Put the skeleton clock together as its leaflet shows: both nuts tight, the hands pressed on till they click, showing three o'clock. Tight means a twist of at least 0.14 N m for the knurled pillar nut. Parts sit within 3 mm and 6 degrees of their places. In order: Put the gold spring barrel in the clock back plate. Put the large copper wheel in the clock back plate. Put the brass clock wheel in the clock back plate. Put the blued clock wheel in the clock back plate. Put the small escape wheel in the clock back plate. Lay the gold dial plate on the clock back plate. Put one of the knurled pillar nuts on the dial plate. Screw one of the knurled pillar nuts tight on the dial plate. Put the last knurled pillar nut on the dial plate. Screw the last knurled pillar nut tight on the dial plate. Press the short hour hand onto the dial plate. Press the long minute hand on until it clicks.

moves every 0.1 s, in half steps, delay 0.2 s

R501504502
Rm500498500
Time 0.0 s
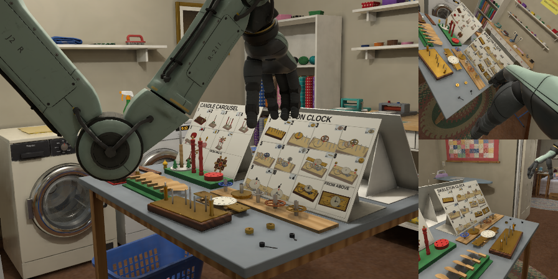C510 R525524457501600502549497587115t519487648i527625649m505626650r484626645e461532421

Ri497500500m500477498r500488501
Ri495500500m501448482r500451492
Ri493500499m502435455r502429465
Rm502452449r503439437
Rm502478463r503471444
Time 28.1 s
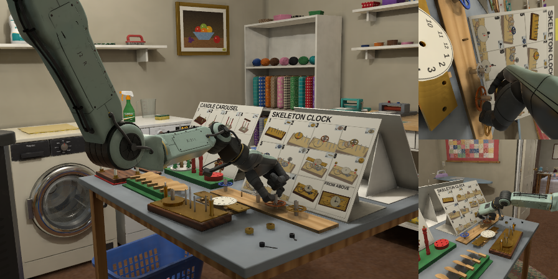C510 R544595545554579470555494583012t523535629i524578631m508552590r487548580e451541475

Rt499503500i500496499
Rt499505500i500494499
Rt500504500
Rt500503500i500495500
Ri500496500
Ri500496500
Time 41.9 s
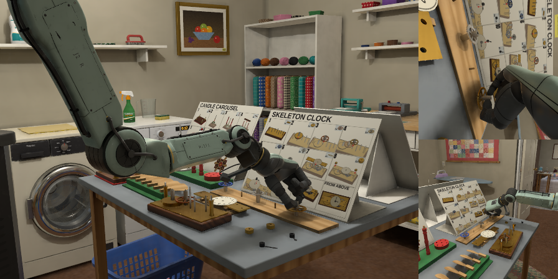C510 R556595528554579470555494583004t522539629i524571631m508553589r487549580e453543468

Rt500500499i500500499
Rt500503498i500497498m500500499r500500499
Rt501506496i501495496m500499496r500500496
Rt501508496i501492496
Rm500500496r500500496
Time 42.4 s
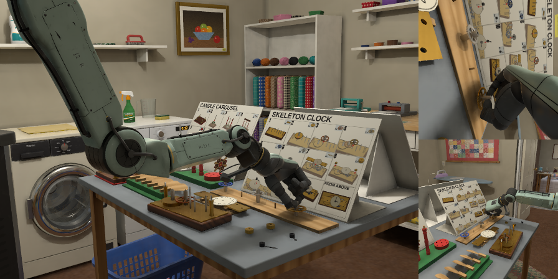C510 R556595528554579470555494583002t522540629i525568630m508553589r487549579e453543468

Rt500508497i501492497m500500496r500500497
Rm500500496r500500497
Rm500500496r500501497
Rm500500496r500501497
hold
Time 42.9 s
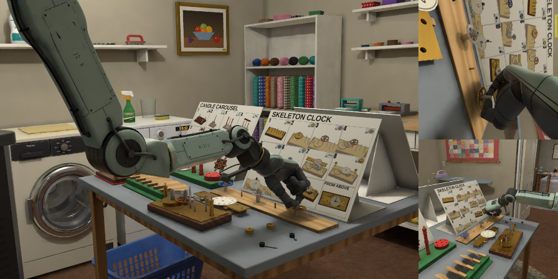C510 R556595528554579470555494583000t522542628i525567630m508552582r487549573e453543468

Rm500500496r500501497
R501502502
R501498502
R502494503t501507497m500502499r500501498
R502490503
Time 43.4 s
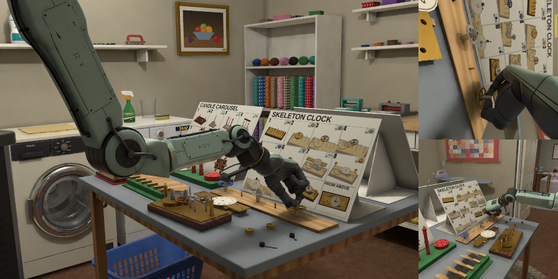C510 R556594528554579470555494583000t522542628i525567630m508553577r487550569e452543468

R502488503
R502486503
R502480503
R501484502
R501496502
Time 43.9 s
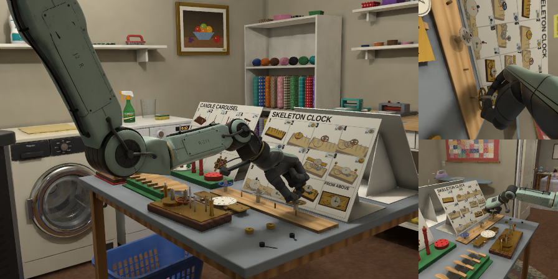C510 R556589528554579470555494583000t523542628i525567631m508554576r486551567e452543467

hold
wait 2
R498490504i502492495
R491476505
R474468506
R453466509
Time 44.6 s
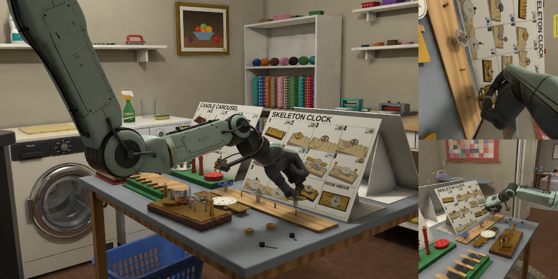C510 R556586528554579470555494583000t523542628i525567631m508554576r486551567e452543467

R430470512500502500500
R410474513
R400480513500500500500
R398482513502500499500
R398482510
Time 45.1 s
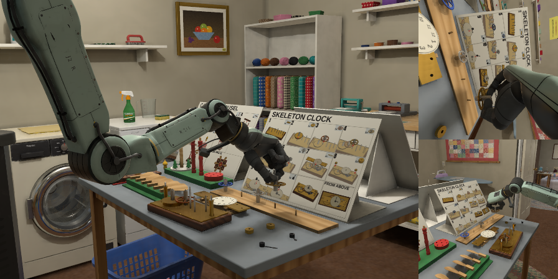C510 R540576531554579471555493583000t523542628i525567630m508554576r487551567e443546464

R399484509
R399484512501502502500
R399484514
R399488514500500500500
R403496513500500500500
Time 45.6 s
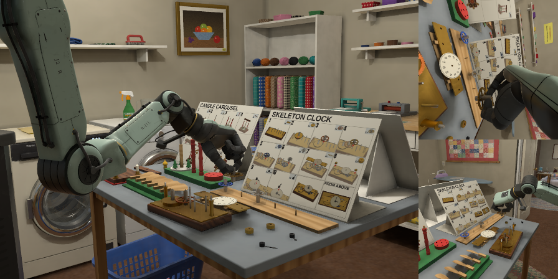C510 R511570534555579473555490583000t523542628i525567630m508554576r487551567e432549456

R413506510
R429514508
R458524505500500503500
R485528504
R497524502
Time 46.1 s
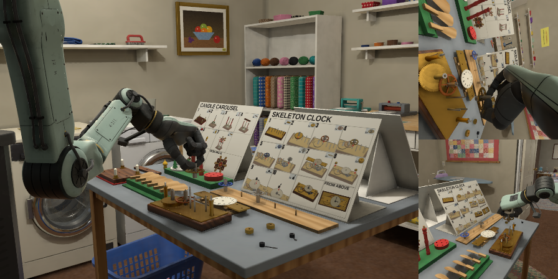C510 R486569537556579473555489583000t523542628i525567630m508554576r487551567e427549451

R500516503
R500510503
hold
hold
hold
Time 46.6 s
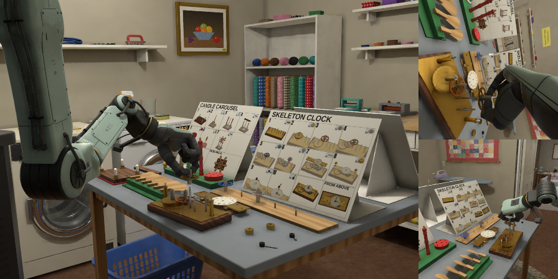C510 R484573537555579473555490583000t523542628i525567630m508554576r487551567e426550450

R502508503
R502512503
R502512503
R502510503
R501510502t502507498i501492495
R501510502
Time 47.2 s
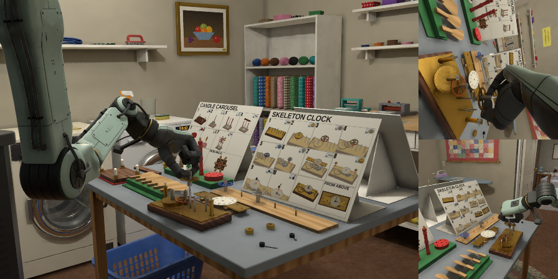C510 R484574537555579473555490583000t523542628i525567630m508554576r487551567e426550450

R500512503
R501512504
hold
R501506502
R501504502
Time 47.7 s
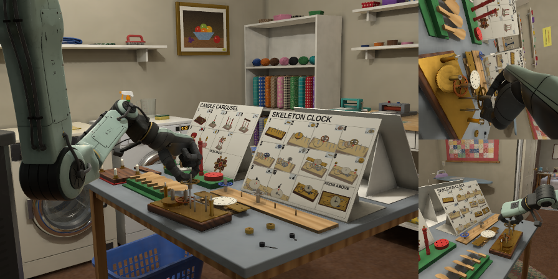C510 R484576537555579473555490583000t524541628i525567630m508554576r487551567e426550450

hold
hold
hold
R501512504
R500520503
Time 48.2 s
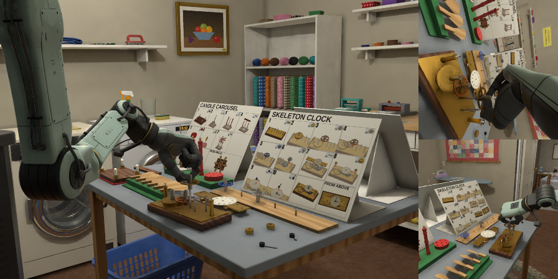C510 R484577537555579473555490583000t524541628i525567630m508554576r487551567e426550450

R500528503
R500532503
R500536503
R501536504502500499500
R501528504
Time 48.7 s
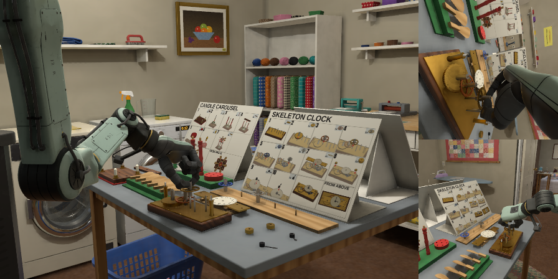C510 R484582537555579473555490583000t523541628i525567630m508554576r487551567e426550449

R500520503
R501520504
R501522504
R501520504
R501516504
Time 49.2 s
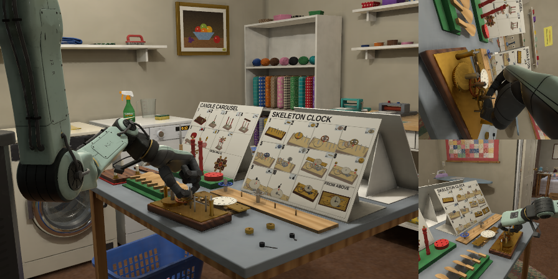C510 R484589538555579474555489583000t523541628i525566630m508554576r487551567e426550448

hold
hold
hold
Rt500504499i501496498
Rt501500500i500499500
Rt500499500i500501500
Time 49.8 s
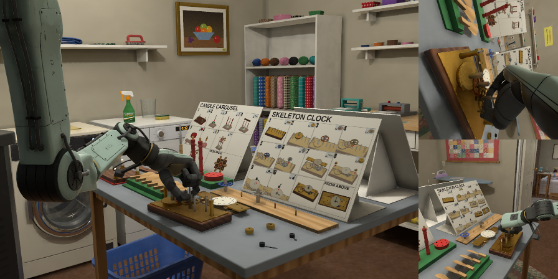C510 R484591538555579474555489583000t523541629i525566630m508554576r487551567e426550448

hold
R501506502t500499499i500501499
Ri500501500
Rt500495500i499506500m500500501r500500501
Rt500492500i498511500m500499506r500498506
Rt500494500i499509500m500496507
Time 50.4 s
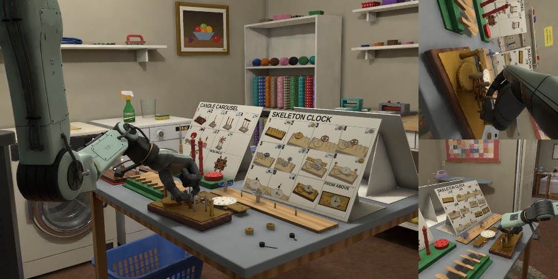C510 R483591538555579474555489583004t523539628i525568630m508554576r487551567e426550448

Rt499499500m500499508r500499506
Rm499498510r500499506
Rt500502500m499499510r500499506
R506502501t500501500m499499511
R507490499m500502510
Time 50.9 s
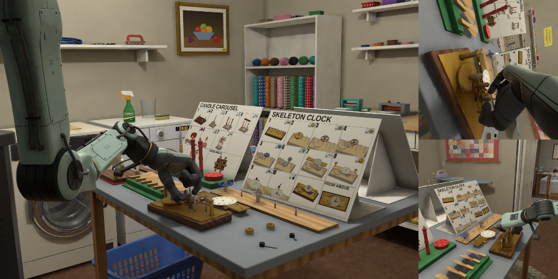C510 R483590538556579474555489583013t522533629i524578630m508552582r487549575e426550448

R509470498m500503509r500500501
R505450503m500503505
R510448525498500501500m500500499
R526462561
R539482587498502501500
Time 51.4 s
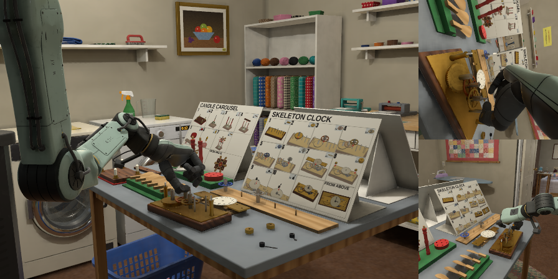C510 R484582538555579474555489583012t522534629i524578630m508552595r487548579e426550449

R546496596498500504500m500500498
R549506599m500500498
R547510598
R545512597500500503500m500500498
R543514602m500501499
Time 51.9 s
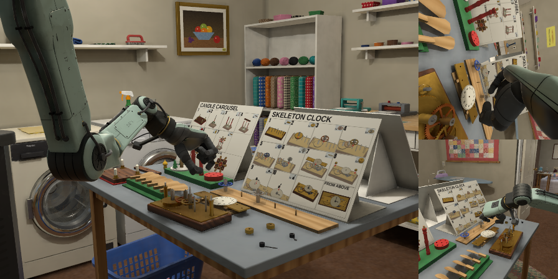C510 R495576559553580472556492583012t522534629i524578630m508552592r487548580e433545473

R542520597501498502500
R539526587501498502500
R533528576
R524534555
R515538534
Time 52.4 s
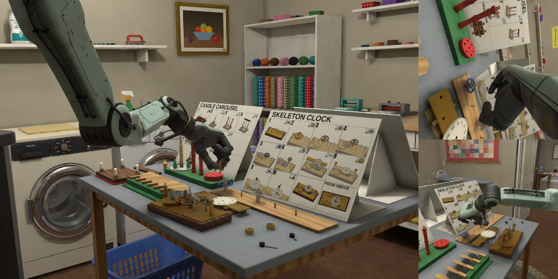C510 R507580584552580470556494583012t522534629i524578630m508553590r487548580e442532498

R509534518
R506528511501498502500
hold
hold
R502510506
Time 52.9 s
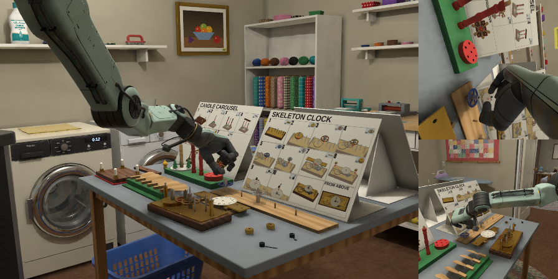C510 R510586591552581471555494583012t522534629i524578630m508553590r487548580e446524507

hold
R502512509
R502524509
R501536507
R501538507
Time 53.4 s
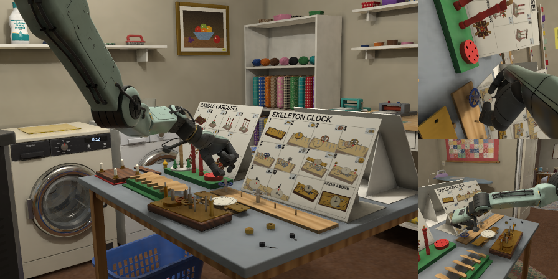C510 R510587591551581472555494583012t522534629i524578630m508553590r487548580e446524507

R502534509
R503526510
R503520510
hold
R505510509
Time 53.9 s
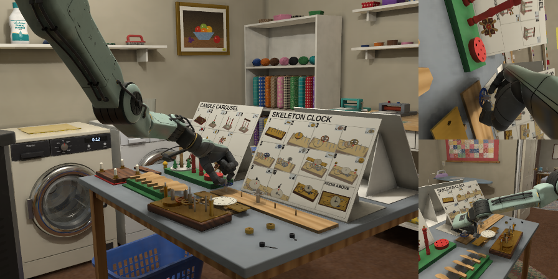C510 R510594591552581472555494583012t522534629i524578630m508553590r487548580e446522509

hold
hold
hold
hold
R503510507
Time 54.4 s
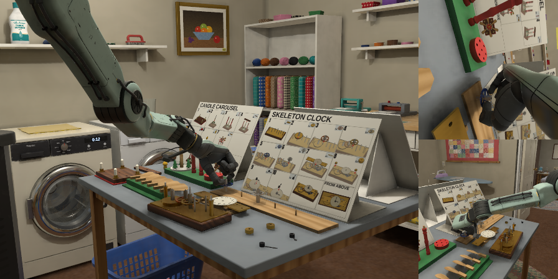C510 R510595591551581472555494583012t522534628i524578630m508553590r487548580e447522510

hold
hold
Rt500502501i500499501
Rt500505500i500496500
hold
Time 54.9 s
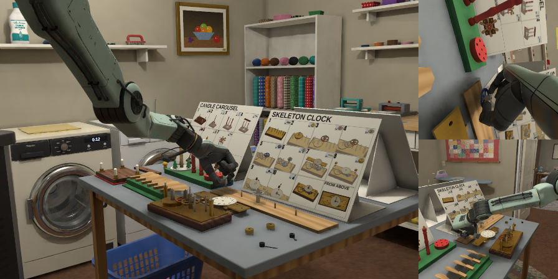C510 R510595591551581472555494583012t522534628i524578630m508553590r487548580e447522510

Ri500495500
Ri500495500
hold
Rt500501500i500495500
Rt500502500i500495500
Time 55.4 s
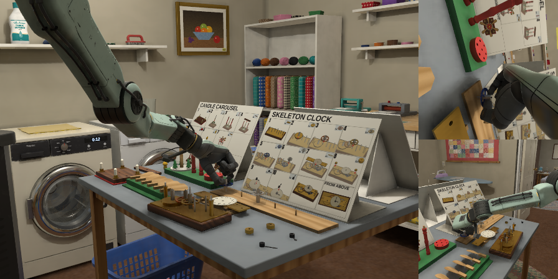C510 R510595591551581472555494583004t522539628i524572631m508553590r487548580e447522510

Rt501503500i501495500
R503506507t500504501i500501500
R503504507t501501499i501498498m500500499
R503500510t501504497i501494496m500500496r500500497
R503496510t501506496i502490495r500500496
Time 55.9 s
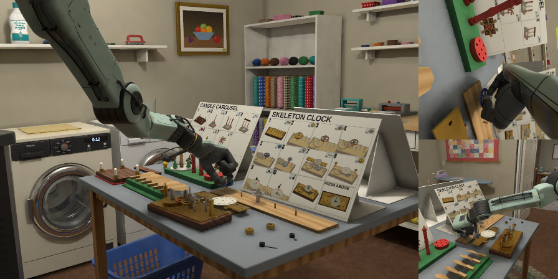C510 R510595591551581472555494583000t522542629i524570631m508553590r487548580e446523509

R503494507m500500496
R503490507t500508497m500500496r500500497
R505484506m500500496r500500497
R502484506t501508497m500500496r500500497
R502494506m500500496r500501497
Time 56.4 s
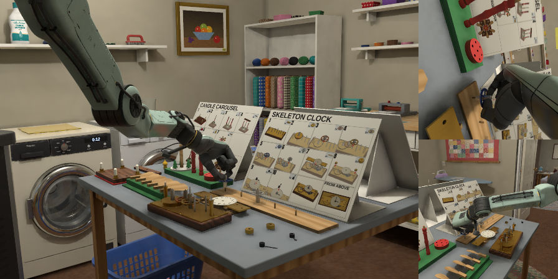C510 R510591591552581472555494583000t522542628i525567630m508553584r487548575e446524508

Rm500500496r500501497
hold
Rm500500497r500501497
hold
Rm500501498r500501498
hold
R505506509m500501499r500501499
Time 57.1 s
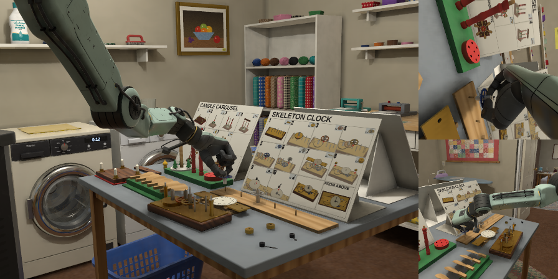C510 R510588591551581472555494583000t522542628i525567630m508553577r487550569e446525507

hold
hold
R502506506
R501492504
R500478500500502500500
R493470478500504500500
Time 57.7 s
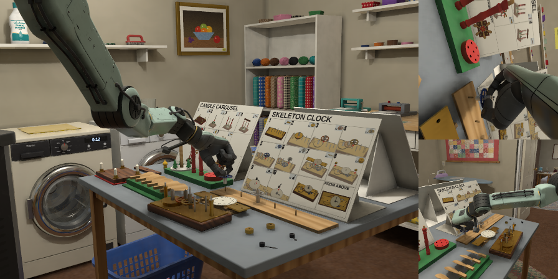C510 R510588591551581472555494583000t522542628i525567630m508554576r487551568e446525507

R483470453500504500500
R476474432500506500500
R475478420499508498500
R470482411499508498500
R468484405499510498500
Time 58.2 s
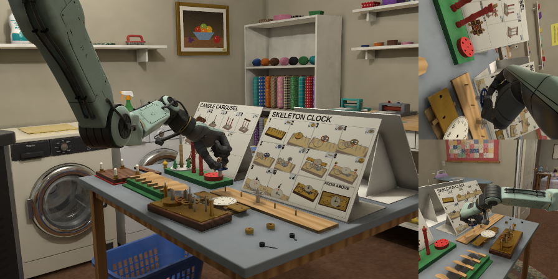C510 R505578578550581471558493581000t522542628i525567630m508554576r487551568e441534495

R465486402499510498500
R464488401499510498500
R464490401499512498500
R464490401497510500500
R468500408497508500500
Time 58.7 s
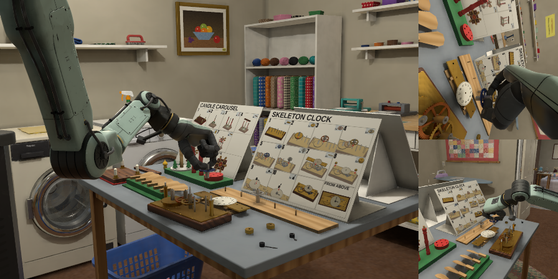C510 R494573551549581469564491576000t522542628i525567630m508554576r487551568e433545472

R473512419497508500500
R483522444497506500500
R493530475t502508496i500493497
R498530494
R501522502497502500500
